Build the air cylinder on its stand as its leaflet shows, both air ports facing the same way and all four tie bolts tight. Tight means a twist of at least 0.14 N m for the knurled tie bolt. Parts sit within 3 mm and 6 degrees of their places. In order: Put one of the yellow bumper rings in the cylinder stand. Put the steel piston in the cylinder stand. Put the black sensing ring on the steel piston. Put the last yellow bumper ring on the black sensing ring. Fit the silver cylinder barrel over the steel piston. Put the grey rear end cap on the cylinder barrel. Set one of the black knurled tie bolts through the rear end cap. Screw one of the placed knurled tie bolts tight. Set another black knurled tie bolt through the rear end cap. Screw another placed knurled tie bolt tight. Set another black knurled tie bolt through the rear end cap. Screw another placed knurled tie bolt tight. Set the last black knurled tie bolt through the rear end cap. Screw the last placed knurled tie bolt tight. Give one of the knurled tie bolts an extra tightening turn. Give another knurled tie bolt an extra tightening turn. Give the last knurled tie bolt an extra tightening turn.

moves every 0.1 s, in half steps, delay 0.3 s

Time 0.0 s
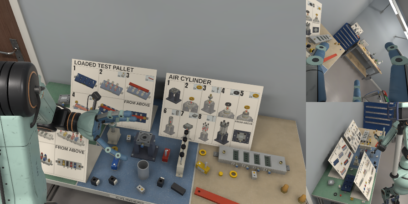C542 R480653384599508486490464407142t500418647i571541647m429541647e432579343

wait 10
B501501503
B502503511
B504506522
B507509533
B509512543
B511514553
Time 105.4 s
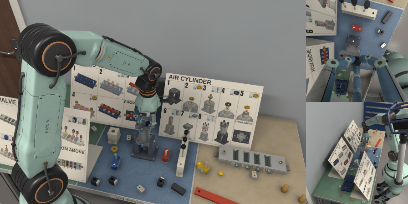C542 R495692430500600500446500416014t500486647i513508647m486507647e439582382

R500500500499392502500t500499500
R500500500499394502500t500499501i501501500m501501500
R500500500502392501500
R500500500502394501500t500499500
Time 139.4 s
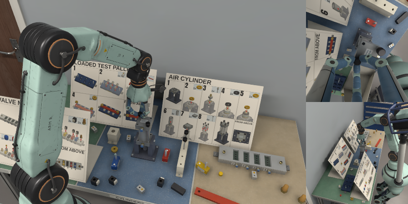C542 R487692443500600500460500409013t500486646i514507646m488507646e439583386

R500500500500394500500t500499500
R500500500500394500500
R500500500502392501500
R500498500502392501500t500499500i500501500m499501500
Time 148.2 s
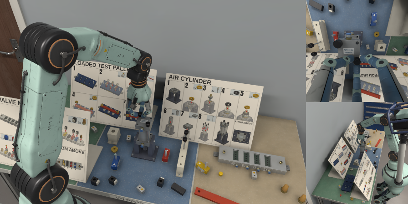C542 R487692443500600500420500559018t500483646i514508647m485508646e439584386

R500500500501394503500i500499500
R500500500501400503500t500503501i501500500m504498500
R502500501500434500500i501501501
R500500500501474498500t500499500m504498500
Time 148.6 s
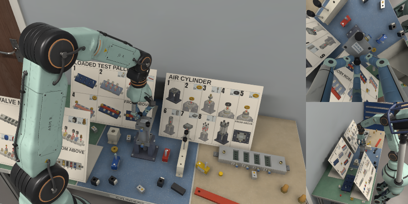C542 R487692443500600500402500483017t500484646i515508646m485508646e439584386

Rt500502499i497499499m503498498
R501500498500498500500t500506497i491495496m508496495
Rt500508497i490494495m509495495
Rt500506498i493496497m508496496
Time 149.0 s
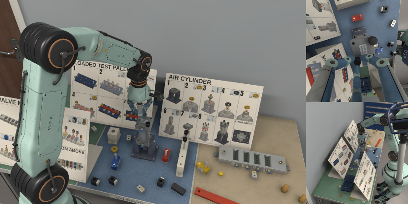C542 R487692443500600500417500445017t500484647i516509647m487507647e439584386

R500500500500508500500t500507497i492495496m510495495
R500500500500546500500t500506497i493495496
R500500500500586500500
R501500498500604500500i491496496
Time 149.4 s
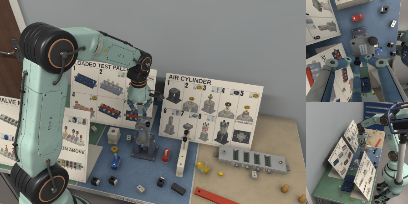C542 R487692443500600500416500445014t500486646i513508646m487507646e439584386

R501500498498608499500t500507496i489496495m510493494
R500500500498610499500t500509496i488495494m511492493
R500500500500608500500t500509495i488494493m512492492
R498498499500608500500m512493493
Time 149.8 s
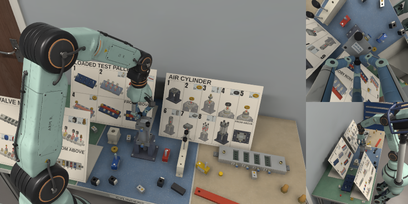C542 R487692443500600500400500506013t500486646i514507646m488507646e439584386

R498498499500608500500i487495493
R500498500498608499500
R500498500498608499500
R499498502501608498500
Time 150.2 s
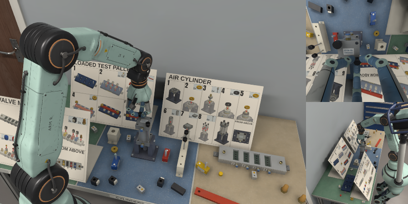C542 R487692443500600500436500577013t500486646i513507646m488507646e439584386

R500498500501608498500
R500498500500608500500
R499498502500608500500
R499498502500608500500
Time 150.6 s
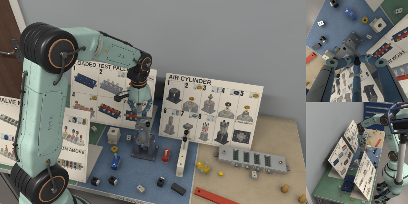C542 R487692443500600500513500599013t500486646i513507646m488507646e439584386

R499498502500608500500
R499498502500606500500i488496494m511493493
R501498503499608497500
R502498501499610497500
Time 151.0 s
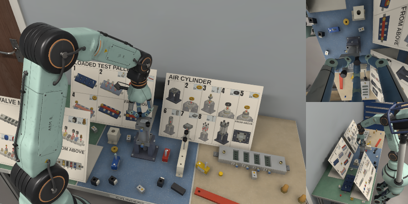C542 R487692443500600500582500558013t500486646i513507645m488507646e439584386

R502498501500608500500
R502498501500606500500
R502498501501606498500
R502498501501608498500
